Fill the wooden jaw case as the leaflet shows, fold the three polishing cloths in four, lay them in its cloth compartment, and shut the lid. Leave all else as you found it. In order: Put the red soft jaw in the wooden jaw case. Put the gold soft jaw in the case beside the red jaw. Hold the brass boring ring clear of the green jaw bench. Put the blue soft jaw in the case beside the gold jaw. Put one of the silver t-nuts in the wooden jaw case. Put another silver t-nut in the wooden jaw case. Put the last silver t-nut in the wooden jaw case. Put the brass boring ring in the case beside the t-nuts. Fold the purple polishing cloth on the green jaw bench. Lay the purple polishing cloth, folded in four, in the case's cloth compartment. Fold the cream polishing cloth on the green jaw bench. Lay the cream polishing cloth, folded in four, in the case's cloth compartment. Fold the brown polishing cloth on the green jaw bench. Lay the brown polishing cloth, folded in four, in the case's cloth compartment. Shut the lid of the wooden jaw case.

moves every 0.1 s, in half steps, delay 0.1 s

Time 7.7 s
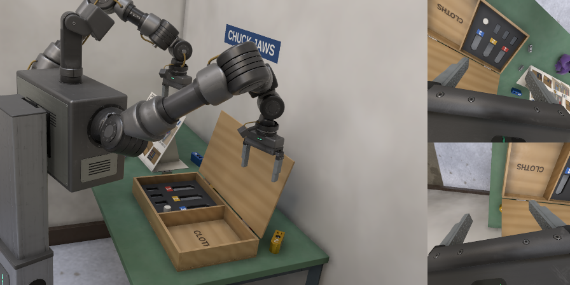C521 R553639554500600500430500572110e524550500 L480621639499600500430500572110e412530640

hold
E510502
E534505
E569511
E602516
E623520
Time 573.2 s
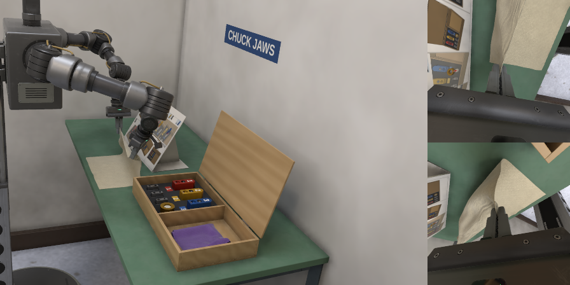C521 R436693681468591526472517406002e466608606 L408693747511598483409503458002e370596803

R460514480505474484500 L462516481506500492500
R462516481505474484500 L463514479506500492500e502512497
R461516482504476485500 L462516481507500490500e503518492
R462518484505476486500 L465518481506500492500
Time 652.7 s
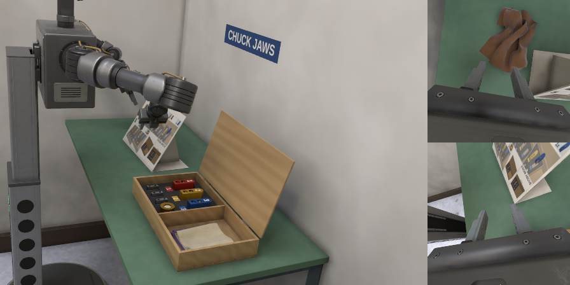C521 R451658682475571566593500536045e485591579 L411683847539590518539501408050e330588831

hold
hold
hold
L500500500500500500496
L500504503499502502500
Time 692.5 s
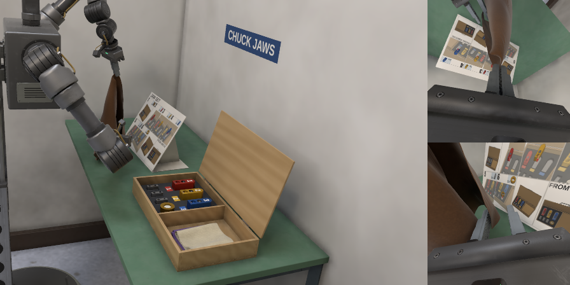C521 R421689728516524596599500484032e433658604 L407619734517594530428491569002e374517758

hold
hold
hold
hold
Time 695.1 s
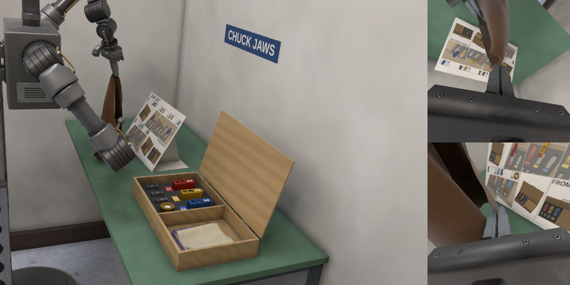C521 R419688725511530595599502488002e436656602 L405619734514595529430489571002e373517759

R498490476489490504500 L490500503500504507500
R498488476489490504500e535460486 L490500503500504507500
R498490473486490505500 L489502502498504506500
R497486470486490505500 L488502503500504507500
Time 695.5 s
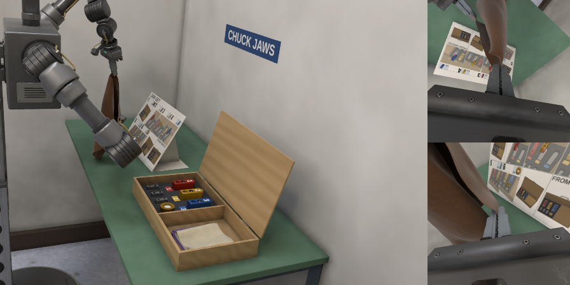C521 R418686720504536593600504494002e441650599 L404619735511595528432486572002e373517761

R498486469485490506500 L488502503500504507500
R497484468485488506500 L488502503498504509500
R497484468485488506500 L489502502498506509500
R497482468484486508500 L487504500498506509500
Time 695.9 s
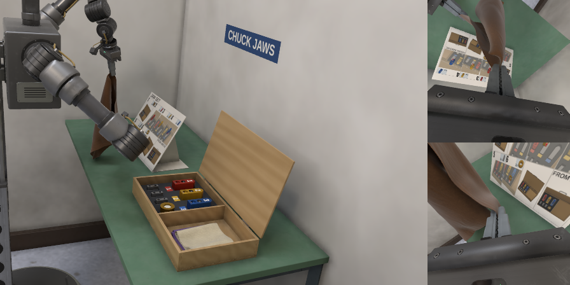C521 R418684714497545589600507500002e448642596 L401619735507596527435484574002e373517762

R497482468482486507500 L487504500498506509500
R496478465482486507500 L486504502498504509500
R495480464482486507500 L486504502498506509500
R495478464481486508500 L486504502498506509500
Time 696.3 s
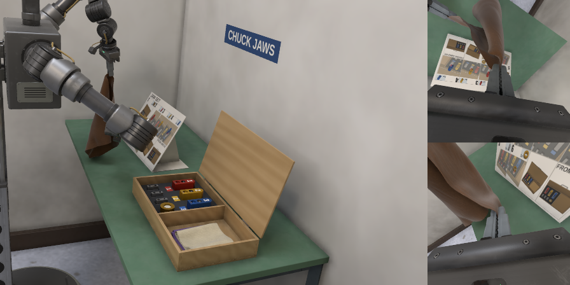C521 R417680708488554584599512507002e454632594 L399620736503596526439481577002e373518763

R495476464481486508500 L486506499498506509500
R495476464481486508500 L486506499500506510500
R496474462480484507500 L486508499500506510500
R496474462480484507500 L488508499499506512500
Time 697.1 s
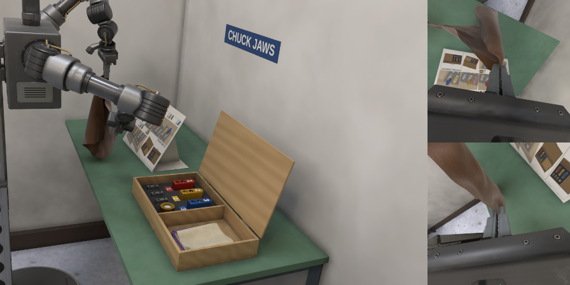C521 R416671694468569564595525520002e463609594 L394622735492597524448475582002e374520765

R492470464480484507500e513438512 L488510496500506510500
R492470464481484508500 L488510496499508512500
R493468465481484508500 L488510496497506510500
R495468466481486508500 L488510496497506510500
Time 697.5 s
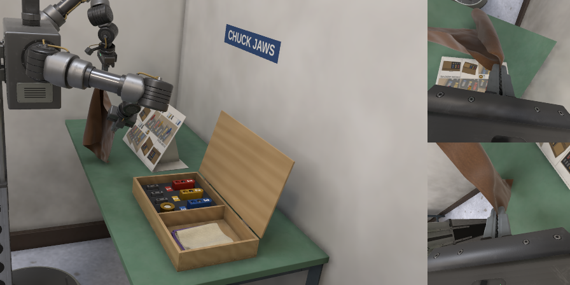C521 R414665687458575551591533526002e466598596 L392624735487596524453472584002e376521763

R494468468481486508500 L489510494498506509500
R494468468481486508500 L489510494500506510500
R492468467481484508500 L489510492500506510500
R493468470481486508500 L490510493498506509500
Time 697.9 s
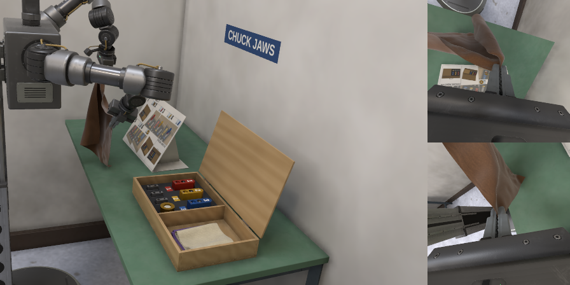C521 R413659681450578538587541529002e467589597 L390626734482595524458470586002e378523763

R494470471481486508500 L492510491498506509500
R493470472482486507500 L492512494498506509500
R493470472482486507500 L490512493498506509500
R494470475482488507500 L492510491498506509500
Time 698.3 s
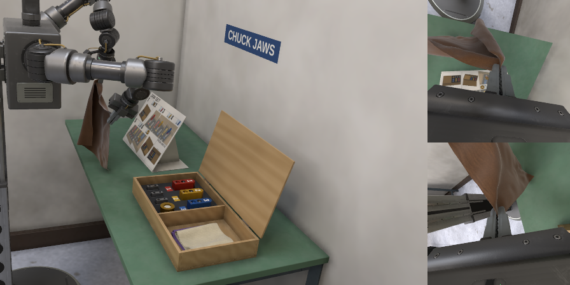C521 R412653675444579524582548532002e467582599 L388628732477594524463469588002e381525762

R494472475484488508500 L492510491498506509500
R492472477485488506500 L494510491498504509500
R494474478485488506500 L493510492500504507500
R494474481486488505500 L493510492500504507500
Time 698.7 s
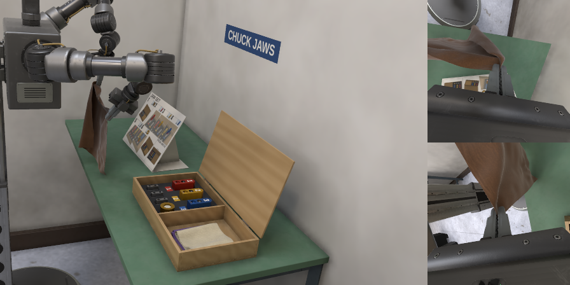C521 R411648671439578512577555532002e467577602 L387630731473593524468468589002e384527760

R494476481486490505500e497470518 L493510492500506507500
R494476481488490506500 L494510491498504506500
R493476482488492506500 L496508492498504506500
R495478484488492506500 L496508492498504506500
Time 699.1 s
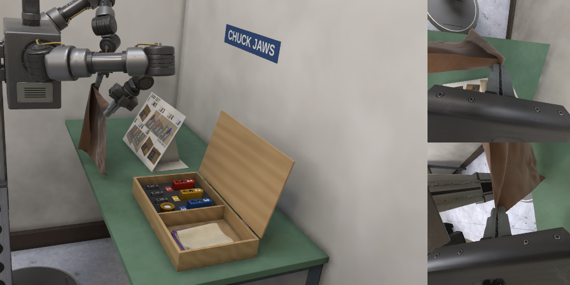C521 R410644667436577501573560533002e466572605 L386632729470592524472467590002e386529759

R495480486489492504500 L496506492500504507500
R497482488489492504500 L495506494
R496482489492492504500 L496506495499502504500
R496484489492494504500 L496506495499502504500
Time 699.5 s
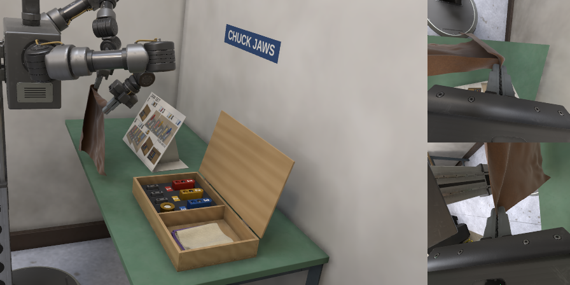C521 R409640664434575493570564532002e466569607 L385633728467591525475466591002e388530757

R496488492493494502500 L496506495
R498492493 L498504496500502503500
hold
hold
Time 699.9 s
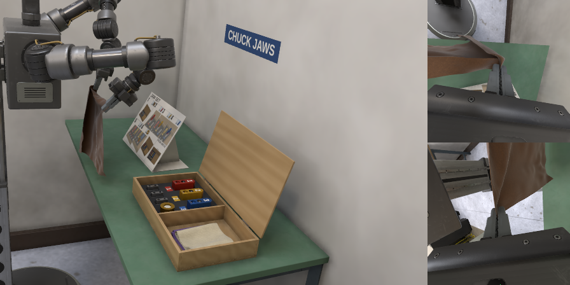C521 R409638663433574488568566532002e465567609 L385634727465590525477466591002e390532756

hold
hold
hold
hold
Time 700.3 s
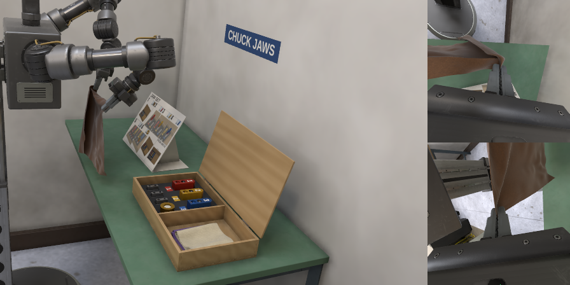C521 R409638663433574488568566532002e465567609 L385634727465590525477466591002e390532756

hold
hold
hold
hold
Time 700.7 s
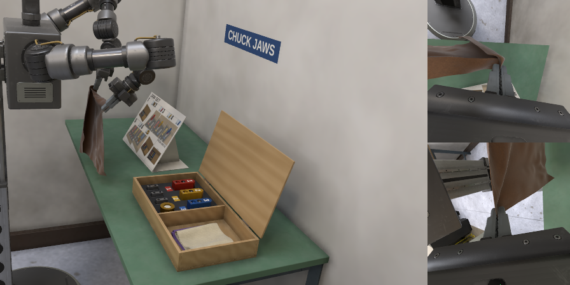C521 R409638663433574488568566532002e465567609 L385634727465590525477466591002e390532756

hold
hold
hold
hold
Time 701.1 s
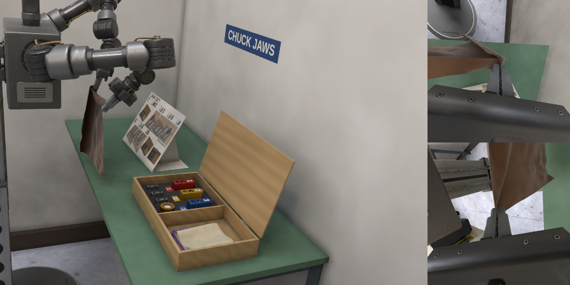C521 R409638663433574488568566532002e465567609 L385634727465590525477466591002e390532756

hold
R497498500499500502500 L498500499
R496498499 L494500498499502502500
R491496496498500503500 L490502497499506504500
R486496495499500504500 L485502496499508504500
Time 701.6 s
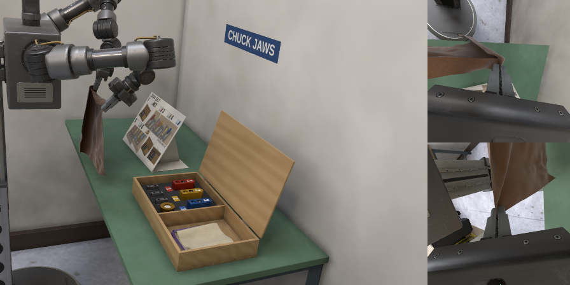C521 R408638663433573488567567531002e465567610 L384634727465590525478466591002e390532756

R482492491498500506500 L482504494500508507500
R480492490498500506500 L479504492500510507500
R478490489497500508500 L478506493498510509500
R477492490497500508500 L478506493498512509500
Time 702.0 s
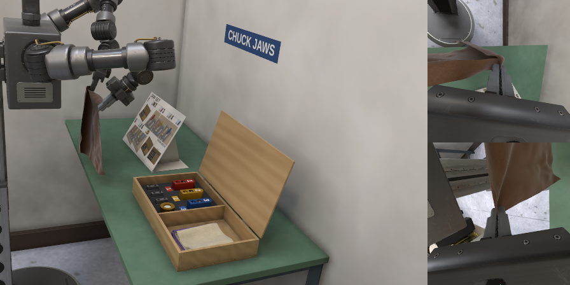C521 R404636661430570487565570530002e466568608 L380635726462589527486466593002e391533754

R476492489497500508500 L478506493498510509500e508502486
R477492490498500506500 L478506493498510509500
R477494490498500506500 L479508494497510508500
R479496492496500505500 L480512493497508508500
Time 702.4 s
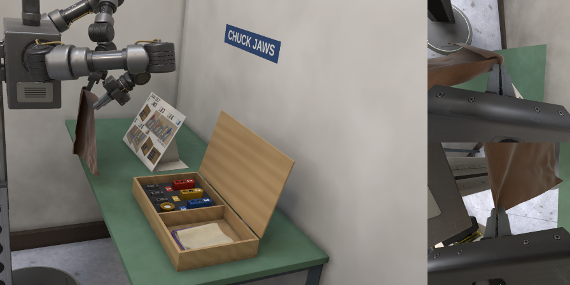C521 R401635660428568486562573529002e466569607 L377636725459587528493466594002e393533752

R479502492496500505500 L482514494498508506500
R480506493 L484516495498506506500
R483510492 L488516496496506505500
R484510491 L488518496496504505500
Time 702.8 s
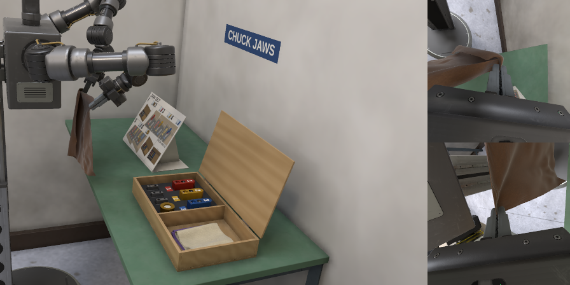C521 R397635658426565485560575528002e466572607 L374639723457586529498468595002e395536751

R484512491500500503500 L488518496498504503500
R483512492 L488516496498504503500
R485512494 L489514494498504503500
R488510496 L490512497
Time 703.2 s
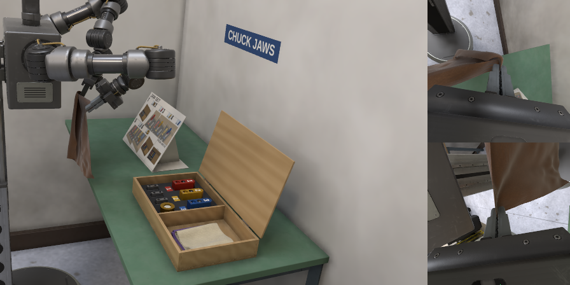C521 R394638656425565485559575528002e466574607 L371642723456585528502469595002e397540751

R491506496 L491510498500502503500
R494504498 L496506499
R497502498 L498504499
hold
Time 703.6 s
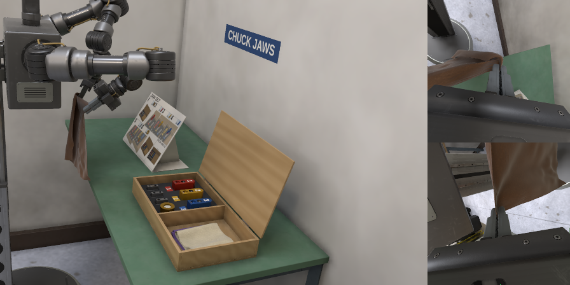C521 R392639656425565485559575528002e467576607 L370644722455585529503469595002e399542750

hold
hold
hold
hold
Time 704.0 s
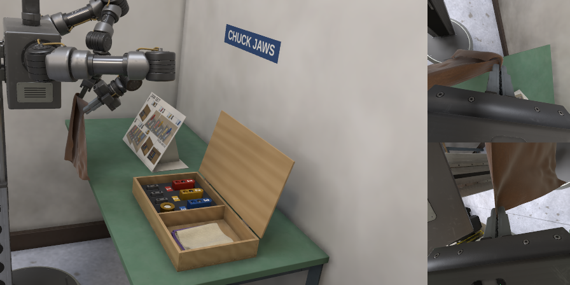C521 R392639656425565485559575528002e467576607 L370644722455585529503469595002e399542750

hold
hold
hold
hold
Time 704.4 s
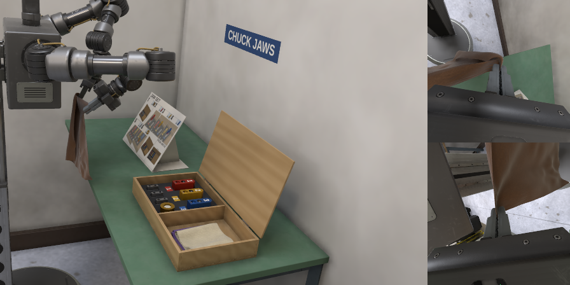C521 R392639656425565485559575528002e467576607 L370644722455585529503469595002e399542750

hold
hold
hold
hold
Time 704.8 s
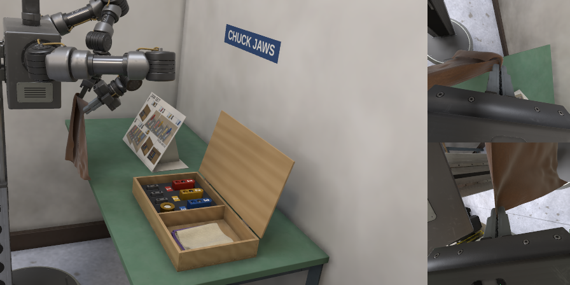C521 R392639656425565485559575528002e467576607 L370644722455585529503469595002e399542750

hold
hold
R500504500 L497504500497500500500
R500510500 L497508500
R498518499500500497500 L497516500496498499500
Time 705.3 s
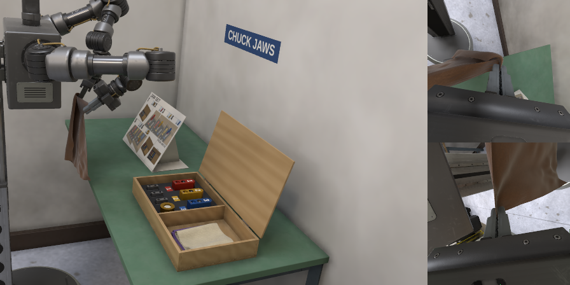C521 R392639656425565485559575528002e467576607 L370644722455585528503470595002e399542750

R498526499501500496500e498508509 L498522499497496498500
R498534499502500494500e500508510 L498530499494494498500
R497540500502500494500 L497536498492492497500
R497542500503500492500 L497540498492492497500
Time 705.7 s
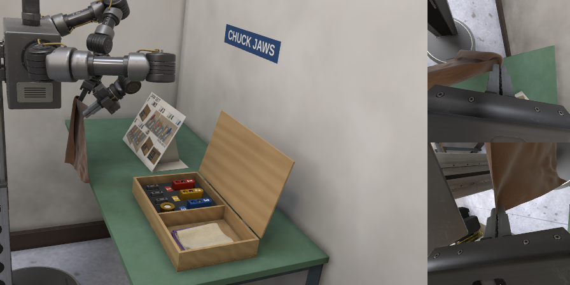C521 R392645655427567485561574528002e467579609 L370649722455586524500473596002e400548753

R500542500503502492500 L497540498492492497500
R498542499503502492500 L498538499492492497500
R500544497503500492500 L497538498491492496500e503534522
R498544499 L497540498491492496500e503534520
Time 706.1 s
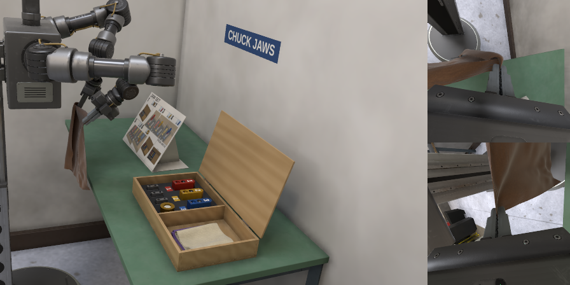C521 R392652656430570487565571529002e467582610 L369656722455588518495477597002e402554757

R500544500503500492500 L498542499492492494500e503536520
R498546499503500492500 L498544499493492492500
R500548500504500491500 L500544500494492491500
R500550500504500491500 L498546499496492489500
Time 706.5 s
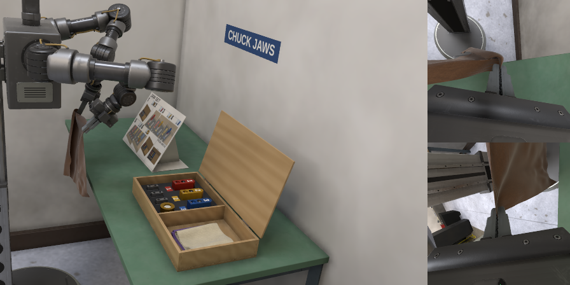C521 R392660655433573488567567531002e467587612 L369663721458590512490482598002e402560760

R502554501506500489500 L501548498494490488500
R502554501507500488500 L501550498495490486500
R502554501507500488500 L501550498495490486500
R502554501506500489500 L501550498495490486500
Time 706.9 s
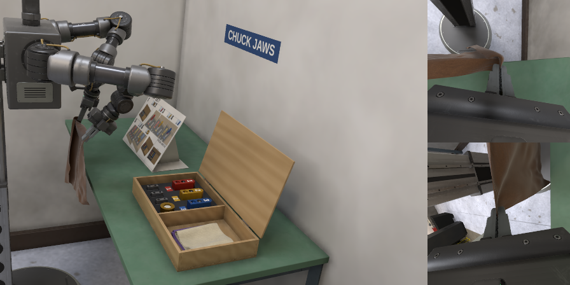C521 R392670655437577490571562533002e467593613 L369672721464593506483486598002e403569764

R503554500506500489500e496528509 L501548498495490486500
R503554500504500488500 L501548498495490486500e494558525
R504552501504500488500 L502548501495490486500e488570529
R503552502506502489500e498520503 L502548501495490486500e486568529
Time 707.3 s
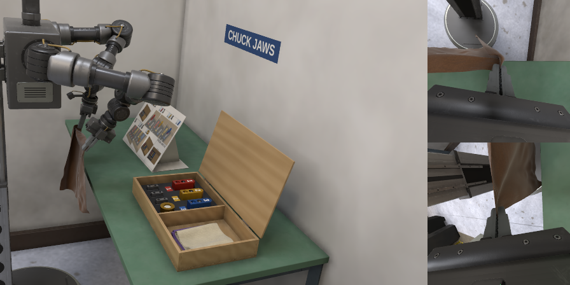C521 R393680655443582492575556535002e466599615 L369682721471596502476491597002e403579767

R505550504506500489500e493532502 L503546502495490486500e486560525
R506546502507500488500e493534502 L506542502498492486500e483558522
R506546502504500488500 L506540502500492487500e480566530
R508544503505500486500 L507538500498492489500e478562523
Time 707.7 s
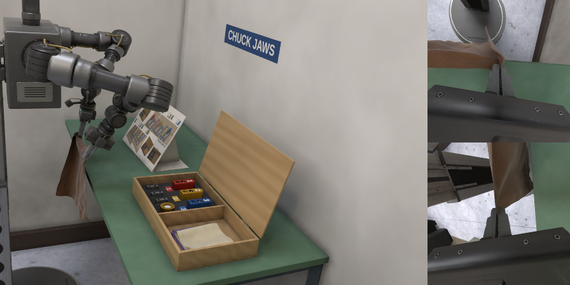C521 R394690656450586496580548537002e464606616 L370691721480598498469496595002e399594774

R509542504506500489500 L508538503498492489500e481548518
R509542504506500489500 L509540504498492489500e485538514
R510542503506500489500 L508540503498492489500
R509542504506500489500 L509538502498492489500
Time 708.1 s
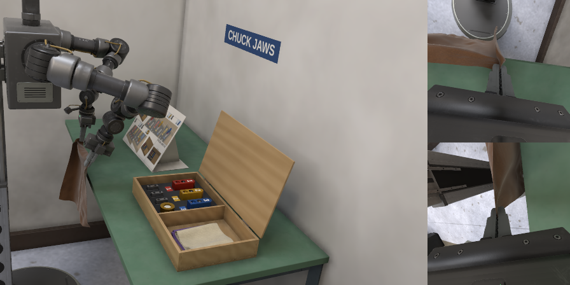C521 R395698657455589498582542538002e463610616 L371698722486599496464499593002e396601776

R509542504507500488500 L509536502497492488500e470548520
R511540506504500488500 L512534504498492489500e468548526
R512536507504500488500 L514528508498494489500e465544527
R517528510504500491500 L520524510500494490500
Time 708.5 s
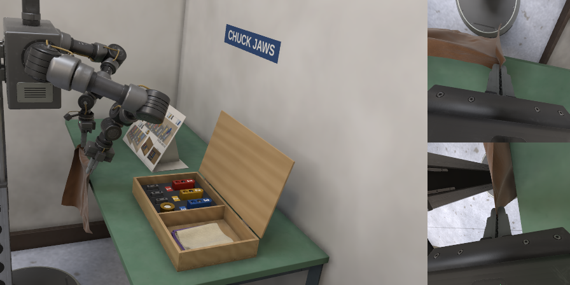C521 R397705657462592501585535539002e462615617 L373705722494600494460503591002e392609780

R523522510505500494500 L522518511499496492500
R527516510504500495500 L527514510500496493500
R529514512502502494500 L529510512499496494500
R529512514502502494500 L530510513499496494500
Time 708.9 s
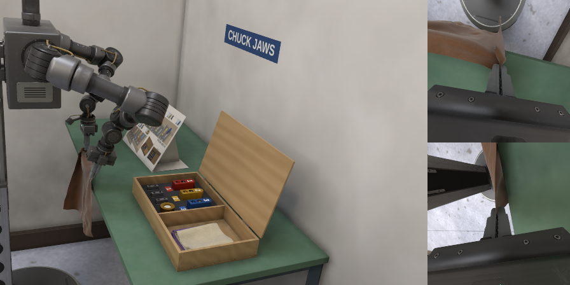C521 R401710659466594503587530540002e461617616 L377709724499600494457505590002e388613784

R531512516503500492500 L528510516499498494500
R531512515 L526510515500498493500e500488507
R532510514502500494500 L527510510500496493500e518470493
R532510514504500495500 L527510508499496494500e540444477
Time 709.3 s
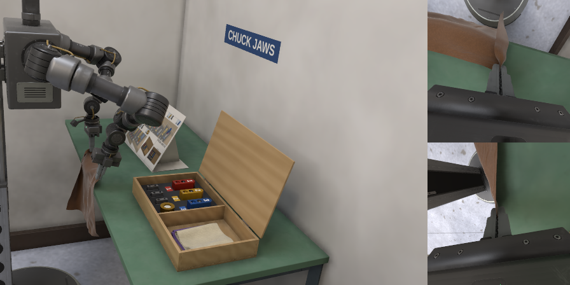C521 R406712662470595505588526540002e461617617 L382711727503600494456507589002e386613786

R530510513504500495500 L528510509499498494500e553430459
R527510510504500495500 L526508512499498494500e548434459
R524508511 L522504514e534450468
R518506509501500496500 L514502511500498497500e520470480
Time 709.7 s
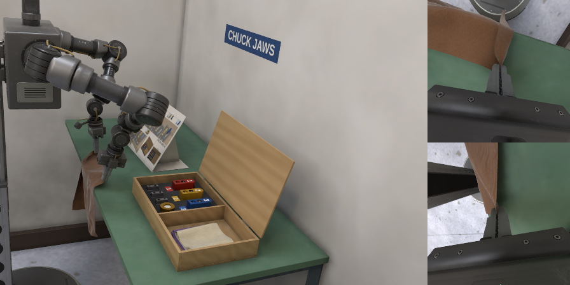C521 R412714664472596506588523541002e461616617 L388713728507600494454509589002e394602780

R511504508 L510502507e511484488
R505502504
hold
hold
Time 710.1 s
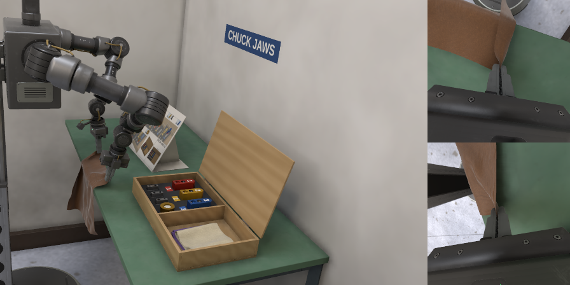C521 R415715666474596507589521541002e461616617 L390713730509599494454509588002e397598777

hold
hold
hold
hold
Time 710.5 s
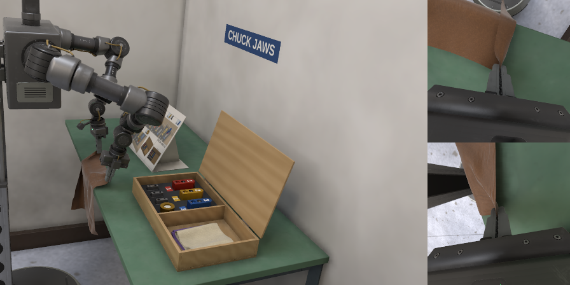C521 R415715666474596507589521541002e461616617 L390713730508599494454509588002e397598777

hold
hold
L500500500
hold
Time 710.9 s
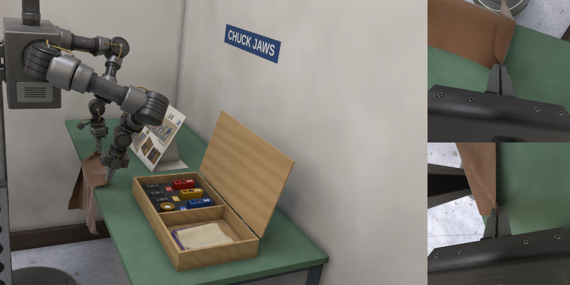C521 R415715666474596507589521541002e461616617 L390713730508599494454509588002e397598777

hold
hold
hold
hold
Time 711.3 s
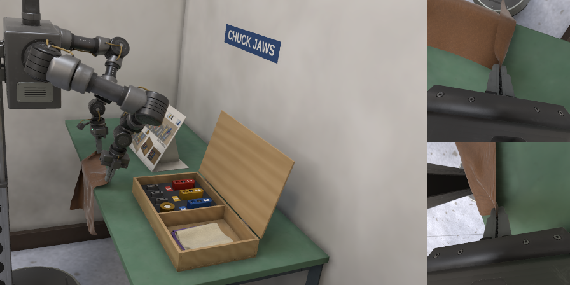C521 R415715666474596507589521541002e461616617 L390713730508599494454509588002e397598777

hold
hold
hold
hold
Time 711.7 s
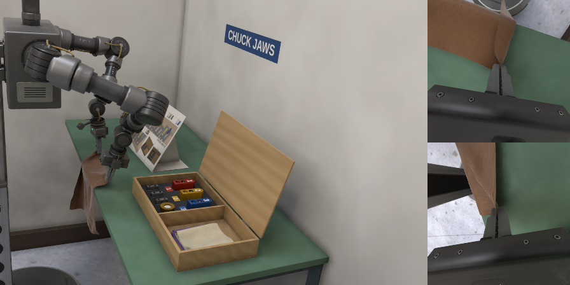C521 R415715666474596507589521541002e461616617 L390713730508599494454509588002e397598777

hold
hold
hold
hold
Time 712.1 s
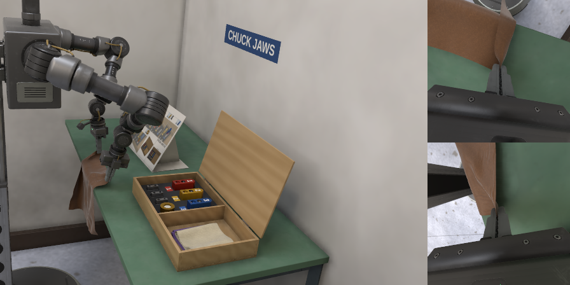C521 R415715666474596507589521541002e461616617 L390713730508599494454509588002e397598777

hold
hold
hold
hold
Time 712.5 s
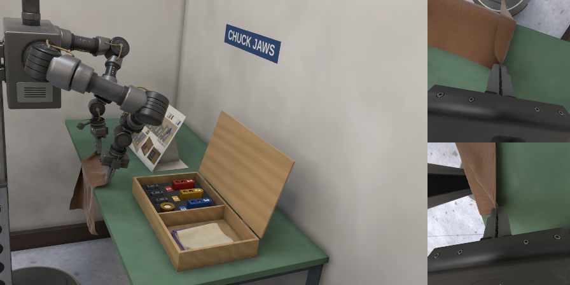C521 R415715666474596507589521541002e461616617 L390713730508599494454509588002e397598777

hold
R502500501 L502500501
R506500502501500498500 L506502502500498500500
R511500506 L511502506
R517502508 L517504508500496503500
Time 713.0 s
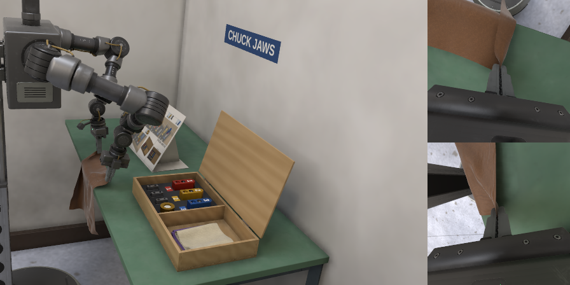C521 R415715666474596507589521541002e461616617 L391714730508599494453509588002e397598777

R522502511501500498500 L522504511
R524502511 L526504512502496504500
R526502512502500497500 L528504513503496502500
R528502513502500497500 L528506513503494502500
